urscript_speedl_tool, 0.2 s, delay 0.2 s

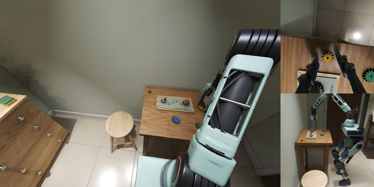R 461 622 448, 1 100 0, 26 0 -96, 52. Base. Camera 667, 0 74 67, 100 0 0

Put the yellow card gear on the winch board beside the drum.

speedl(in_tool([0.003, 0.000, 0.028, 0.00, 0.00, 0.00]), a=5)
rq_move(160)
set_base([0.000, 0.000, 0.00])
